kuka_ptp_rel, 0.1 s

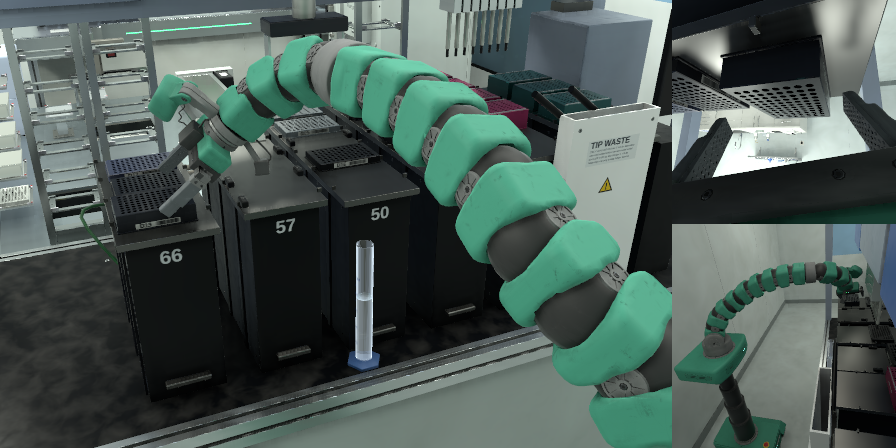R joints -28 19 11 8 32 23 -84, 765 352 1267, 25 69 -68, -97 17 -19, 110. Torso joints 479. Camera -265 480 1697, 83 -34 -45, -38 -92 -1

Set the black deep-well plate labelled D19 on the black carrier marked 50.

PTP_REL {A1 -0.14, A2 0.09, A3 0.05, A4 0.16, A5 0.25, A6 -0.26, A7 -0.55}
